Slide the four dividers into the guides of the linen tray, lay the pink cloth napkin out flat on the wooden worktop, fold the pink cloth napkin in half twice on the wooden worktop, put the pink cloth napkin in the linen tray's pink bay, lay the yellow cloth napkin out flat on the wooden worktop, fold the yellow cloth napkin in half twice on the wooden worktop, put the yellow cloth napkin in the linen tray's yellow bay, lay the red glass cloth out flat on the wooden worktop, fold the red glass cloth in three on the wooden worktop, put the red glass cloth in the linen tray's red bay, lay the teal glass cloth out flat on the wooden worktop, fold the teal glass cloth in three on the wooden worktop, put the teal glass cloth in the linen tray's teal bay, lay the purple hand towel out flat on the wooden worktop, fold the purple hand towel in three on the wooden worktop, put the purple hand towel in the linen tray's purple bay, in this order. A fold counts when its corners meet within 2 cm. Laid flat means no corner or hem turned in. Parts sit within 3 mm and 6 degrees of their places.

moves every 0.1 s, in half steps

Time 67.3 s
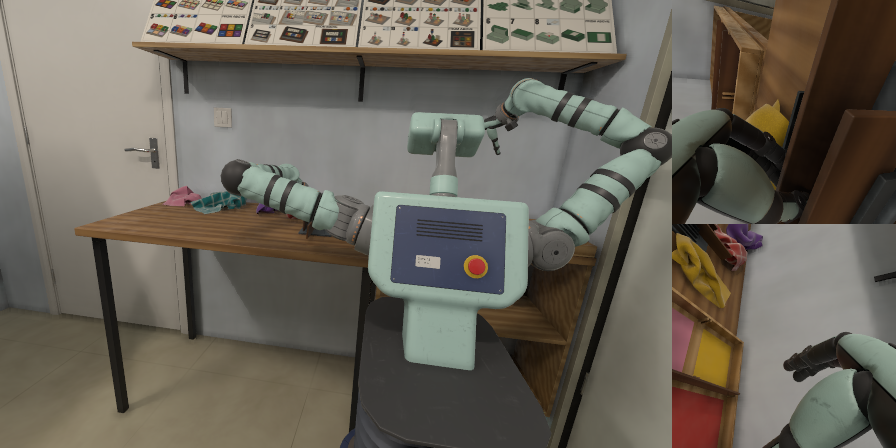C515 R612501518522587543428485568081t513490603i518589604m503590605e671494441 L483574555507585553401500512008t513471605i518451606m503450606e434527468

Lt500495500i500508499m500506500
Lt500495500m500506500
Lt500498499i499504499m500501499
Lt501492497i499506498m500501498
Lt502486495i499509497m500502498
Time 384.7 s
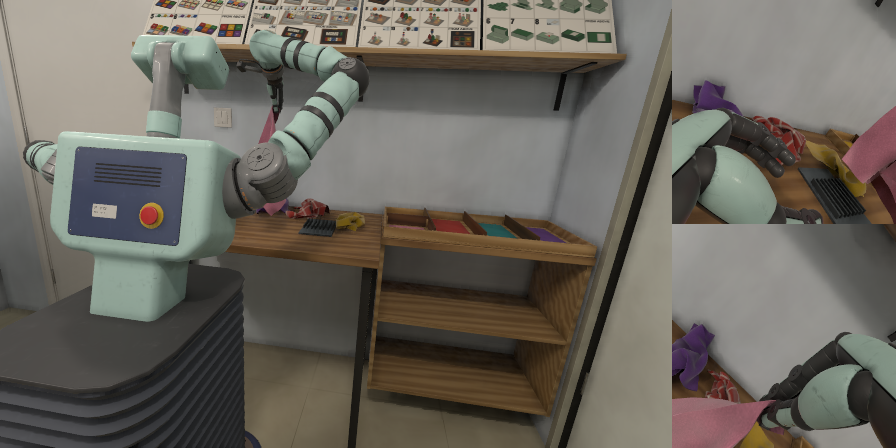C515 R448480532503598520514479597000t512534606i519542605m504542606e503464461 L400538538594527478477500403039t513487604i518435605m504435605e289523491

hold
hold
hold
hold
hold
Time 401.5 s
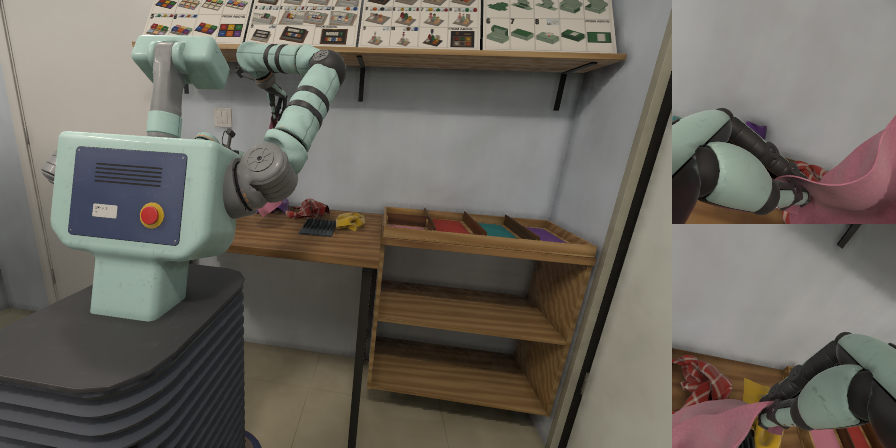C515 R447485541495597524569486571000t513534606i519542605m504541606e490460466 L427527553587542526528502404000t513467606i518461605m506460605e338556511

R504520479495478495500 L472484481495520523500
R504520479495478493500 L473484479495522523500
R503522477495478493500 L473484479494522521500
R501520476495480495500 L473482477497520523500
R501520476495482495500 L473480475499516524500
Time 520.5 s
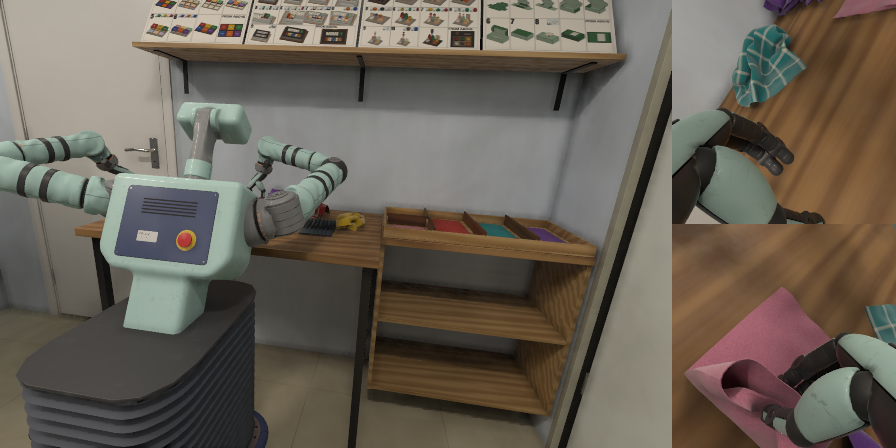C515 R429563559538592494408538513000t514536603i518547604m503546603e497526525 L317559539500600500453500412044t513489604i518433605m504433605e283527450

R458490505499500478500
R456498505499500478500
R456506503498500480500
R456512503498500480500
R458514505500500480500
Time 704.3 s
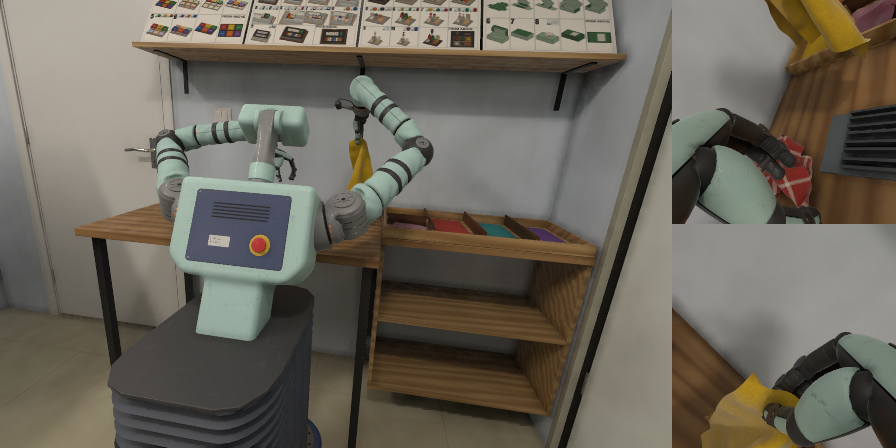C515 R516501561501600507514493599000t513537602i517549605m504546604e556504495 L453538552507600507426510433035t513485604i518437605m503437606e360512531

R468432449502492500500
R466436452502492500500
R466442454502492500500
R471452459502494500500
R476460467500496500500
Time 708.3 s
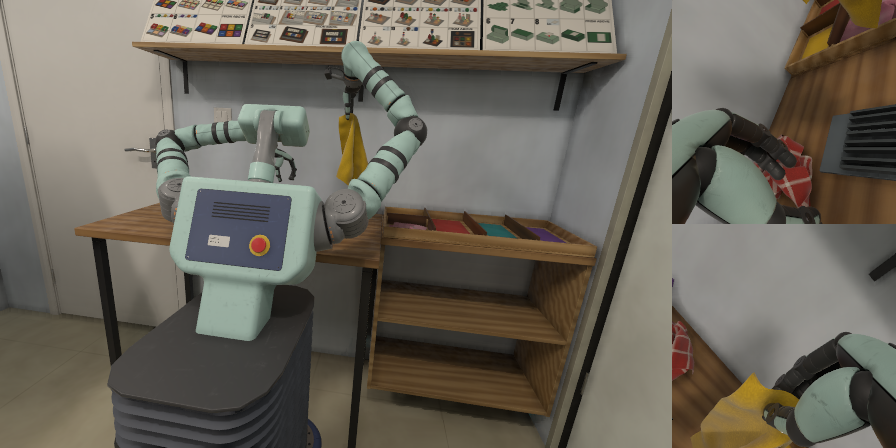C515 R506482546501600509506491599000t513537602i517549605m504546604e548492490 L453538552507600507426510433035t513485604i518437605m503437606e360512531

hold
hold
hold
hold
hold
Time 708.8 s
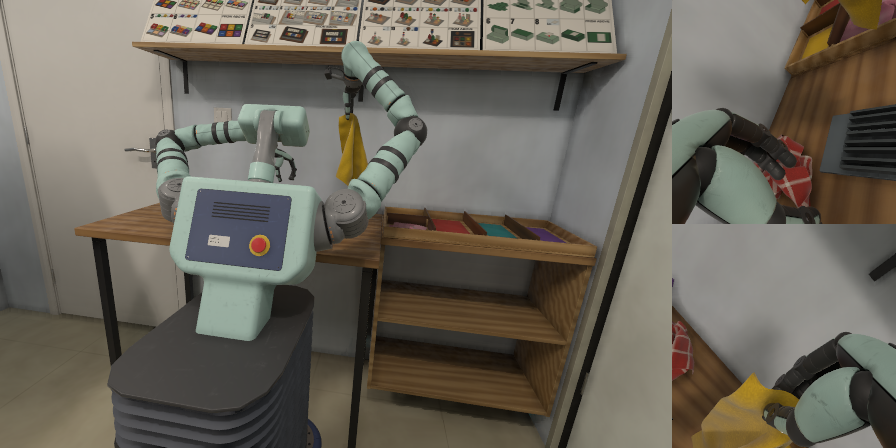C515 R506482546501600509506491599000t513537602i517549605m504546604e548492490 L453538552507600507426510433035t513485604i518437605m503437606e360512531

B500503500
B499510500
B498518500
B497526500
B496534500
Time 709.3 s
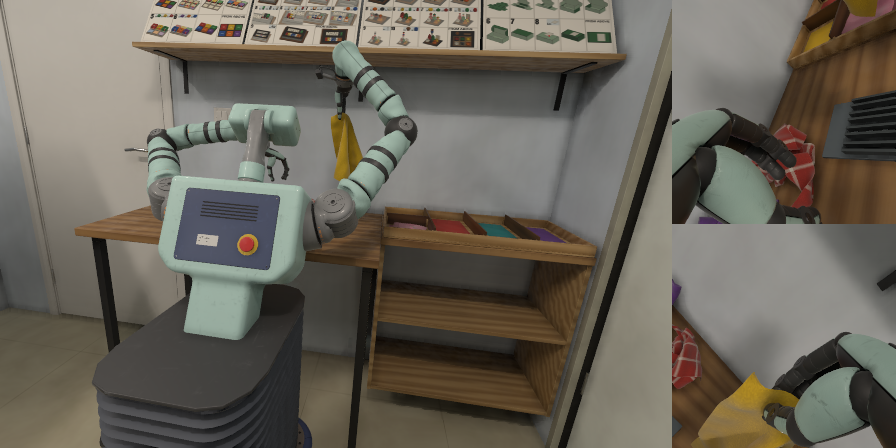C515 R499482547501600509506491599000t513537602i517549605m504546604e541492490 L447538552507600507426509433035t513485604i518437605m503437606e352512532

B495540500
B494546500
B493552500
B493557500
B493561500
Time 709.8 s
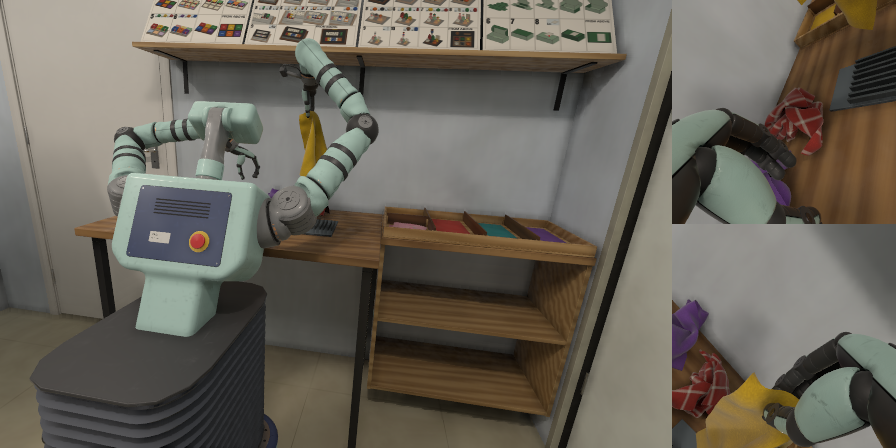C515 R472482547501600509506491599000t513537602i517549605m504546604e514492491 L420538553507600507426509434035t513485604i518437605m503437606e326512532

B493565500
B492568500
B491569500
B491569500
B492569500
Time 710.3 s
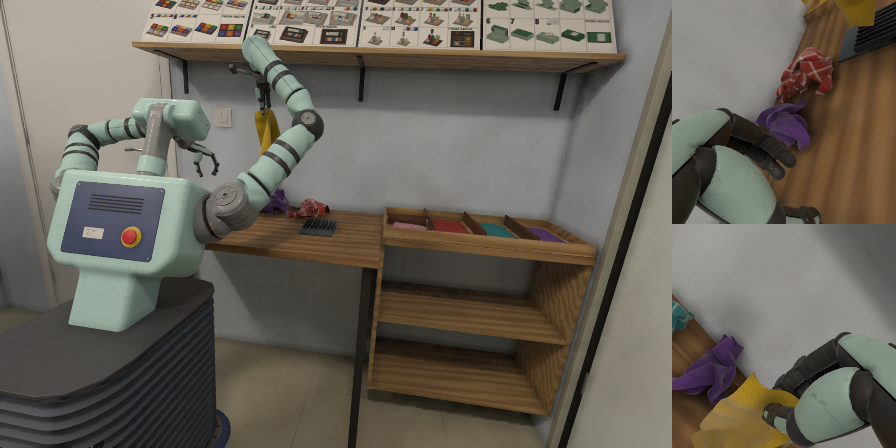C515 R434482548501600509506491599000t513537602i517549605m504546604e477492492 L382538554507600507426510434035t513485604i518437605m503437606e288512534

B492568500
B492567500
B492564501
B493559500
B494555500
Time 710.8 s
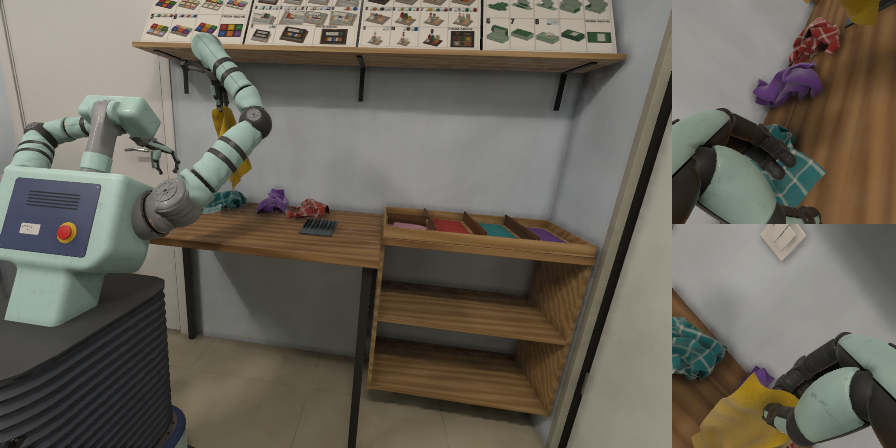C515 R394482550501600509506491599000t513537602i517549605m504546604e441492493 L342537555507600507426510434035t513485604i518437605m503437606e252512535

B494550500
B495544500
B496537500
B496530500
B497523500
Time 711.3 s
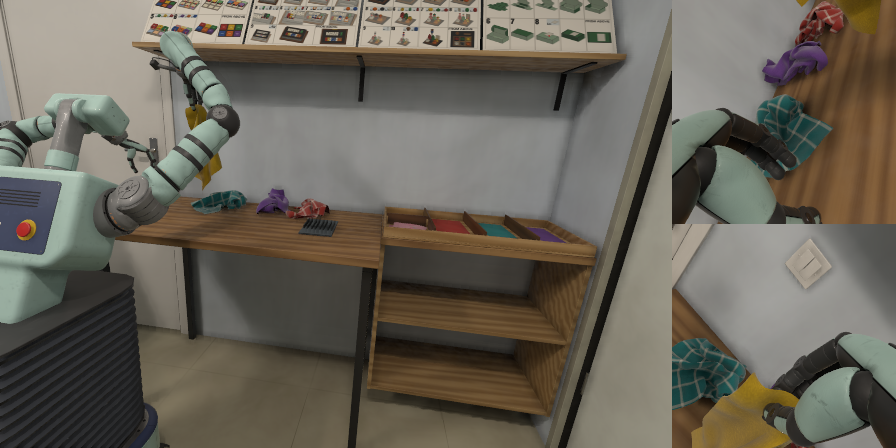C515 R373482551501600508506491599000t513537602i517549605m504546604e418492494 L321538556507600507426510433035t513485604i518437605m503437606e229512536

B498515500
B499507500
hold
hold
hold
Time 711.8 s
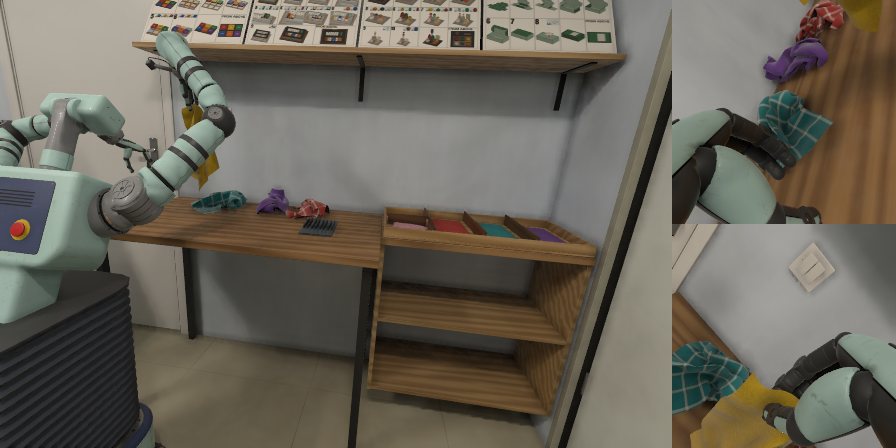C515 R371482551501600509506491599000t513537602i517549605m504546604e413492494 L319538556507600507426510433035t513485604i518437605m503437606e225512536

hold
hold
hold
hold
hold
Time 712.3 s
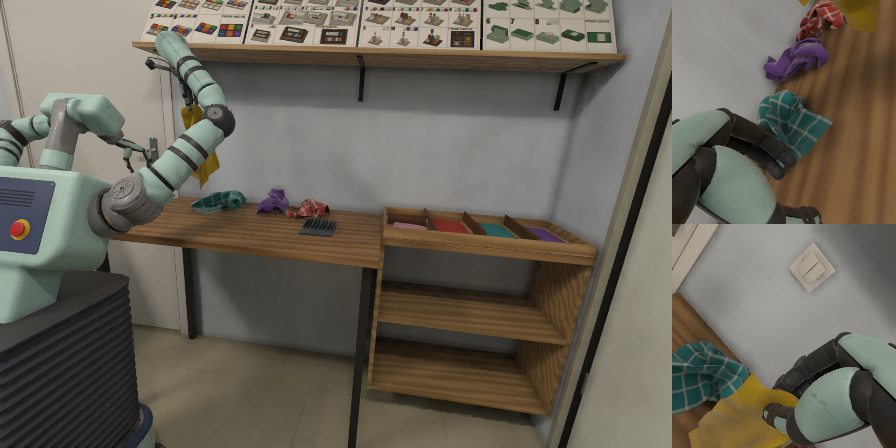C515 R371482551501600509506491599000t513537602i517549605m504546604e413492494 L319538556507600507426510433035t513485604i518437605m503437606e225512536

hold
hold
hold
hold
hold
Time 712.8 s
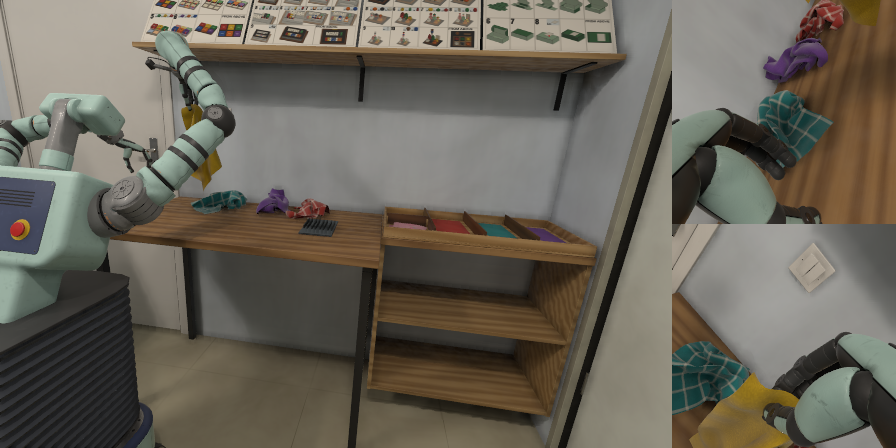C515 R371482551501600509506491599000t513537602i517549605m504546604e413492494 L319538556507600507426510433035t513485604i518437605m503437606e225512536

hold
hold
hold
hold
L502496500500494496500
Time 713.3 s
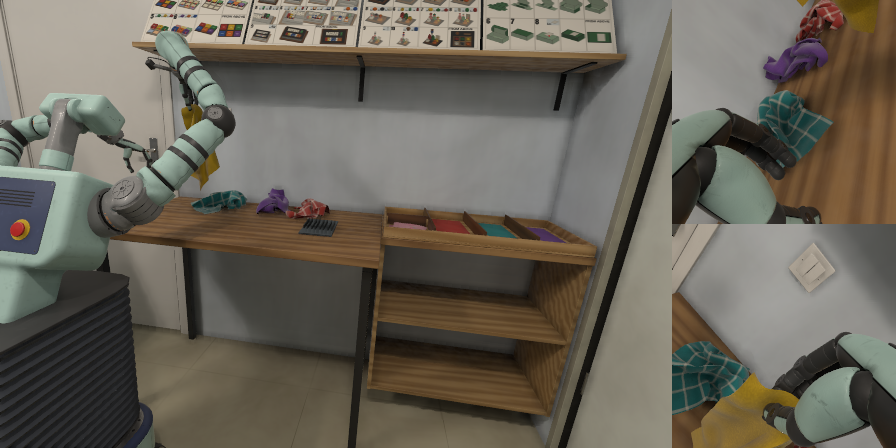C515 R371482551501600509506491599000t513537602i517549605m504546604e413492494 L319538556507600507426510433035t513485604i518437605m503437606e225512536

L506494499497488490500
L508494501494482487500
L508496503494478483500
L510496503492476481500
L510494503492474481500
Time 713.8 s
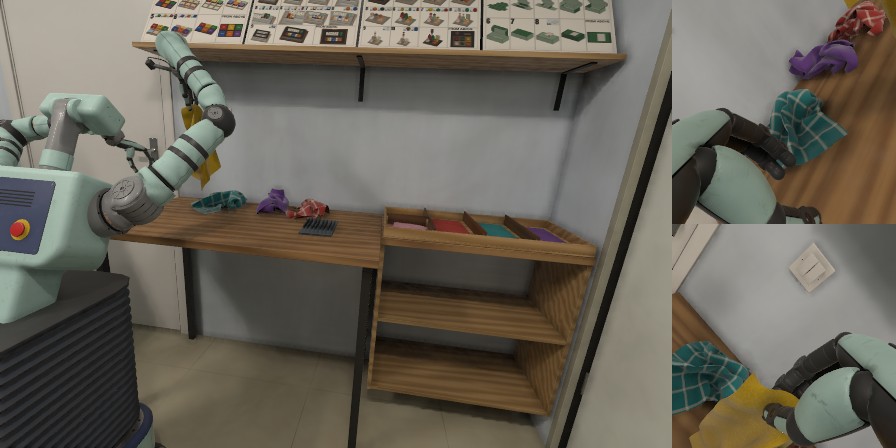C515 R371482551501600509506491599000t513537602i517549605m504546604e413492494 L322537557521598503443515419035t513485604i518437605m503437606e225511535

L510494503494474481500
L511494505494476481500
L511494505494476483500
L510494503492474483500
L510496503492474481500
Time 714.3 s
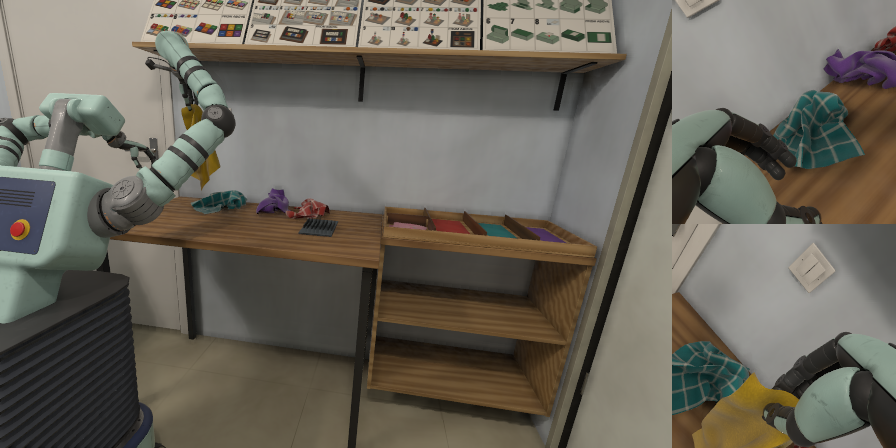C515 R371482551501600509506491599000t513537602i517549605m504546604e413492494 L325536559537593503467516407035t513485604i518437605m503437606e226510535

L510494503494476481500
L510494503494476481500
L508496503494474481500
L508498501494474483500
L510496501494474483500
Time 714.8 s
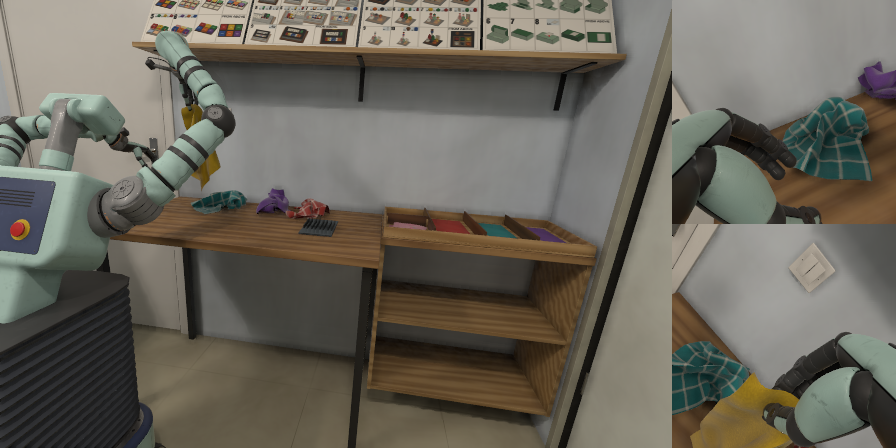C515 R371482551501600509506491599000t513537602i517549605m504546604e413492494 L328535560551586507491514401035t513485604i518437605m503437606e229508536

L512494501492476481500
L512494503492476481500
L512496503494474481500
L512496501494474483500
L512496501494474481500
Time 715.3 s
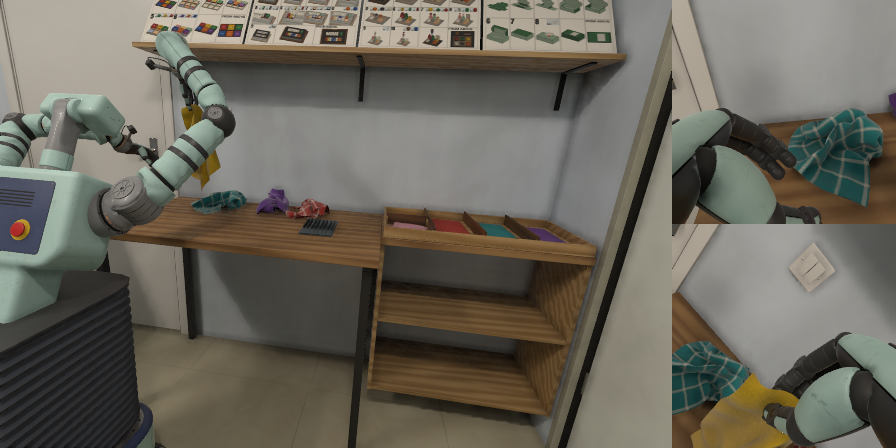C515 R371482551501600509506491599000t513537602i517549605m504546604e413492494 L332535562564575516519505402035t513485604i518437605m503437606e234505536

L512496501494478481500
L512496501497490478500
L516498498503502473500e496534521
L518500496505508471500e499602555
L516498498505510471500e509654571
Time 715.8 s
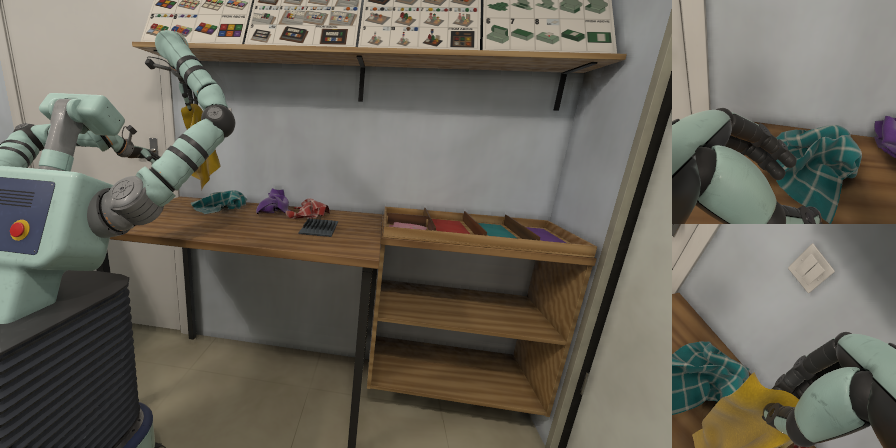C515 R371482550501600509506491599000t513537602i517549605m504546604e413492494 L337534561577561519524499403035t513485604i518437605m503437606e236514542

L513500505506508469500e506638552
L514496500508508467500e501598524
L517496494508510467500e500580514
L518498496506510469500e499574510
L516500500505510475500e503568508
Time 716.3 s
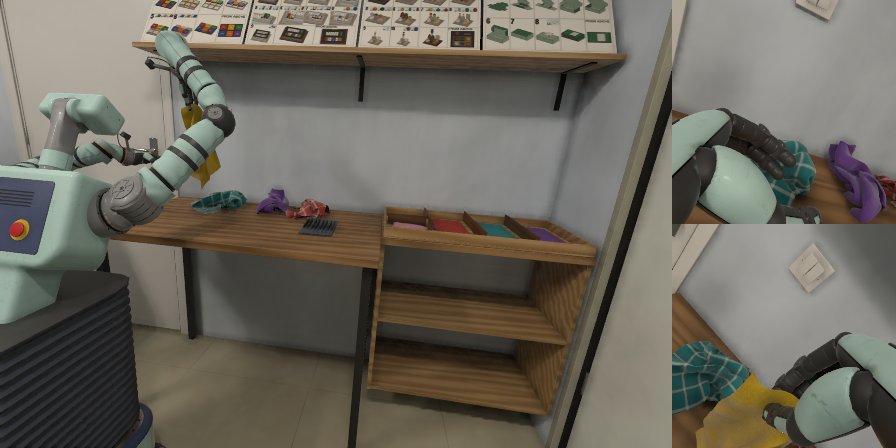C515 R371482550501600509506491599000t513537602i517549605m504546604e413492494 L342533562593533513514499401035t513485604i518437605m503437606e237540550

L512498501506506481500e505556505
L506498499e504536502
L502498496502502496500e500516500
L500496496e498508500
hold
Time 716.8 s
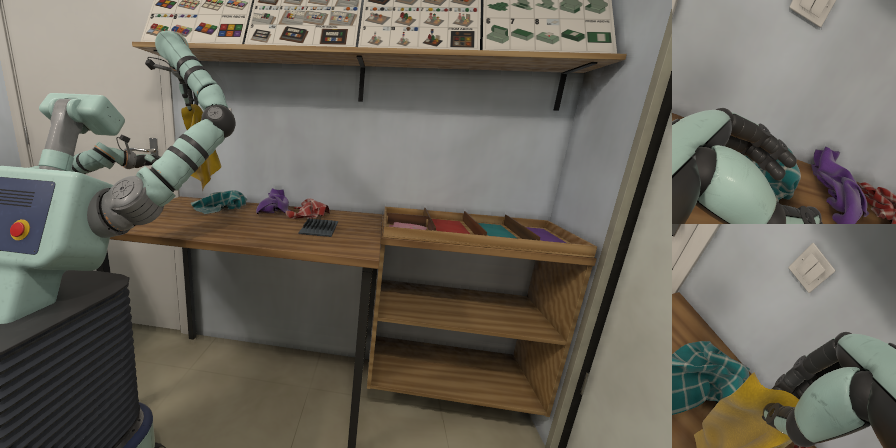C515 R371482550501600509506491599000t513537602i517549605m504546604e413492494 L344533562596526511512500401035t513485604i518437605m503437606e238548550

hold
hold
hold
hold
hold
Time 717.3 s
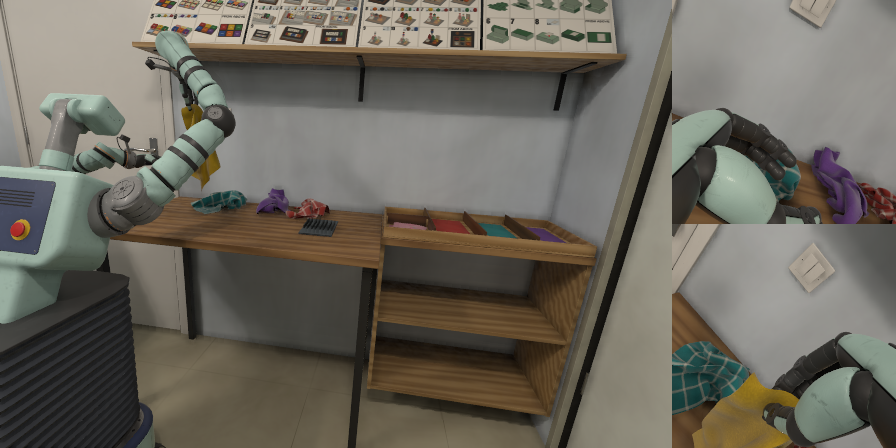C515 R371482551501600509506491599000t513537602i517549605m504546604e413492494 L344533562596526511512500401035t513485604i518437605m503437606e238547550

hold
hold
hold
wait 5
L511496495500504498500e514520502
L525494491500508496500t500499500i500501500m500501500e529538507
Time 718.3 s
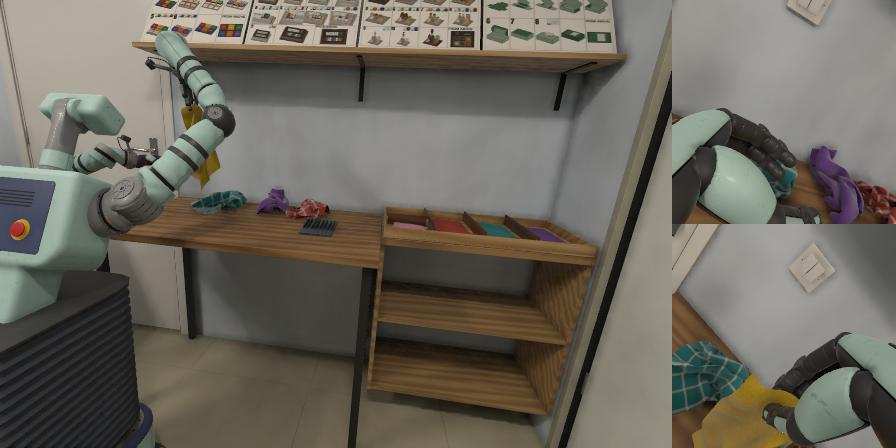C515 R371482551501600509506491599000t513537602i517549605m504546604e413492494 L345533562596526510511500401035t513485604i518437605m503437606e239549551

L535492490501512494500e539548505
L541492489501516494500e541552503
L545492489501518492500t500495499i500503499m500502499e544550501
L545492487501518492500t500498500i500502500m500501500e544548499
L543492489499518492500t500496500i500503500m500502500e538534497
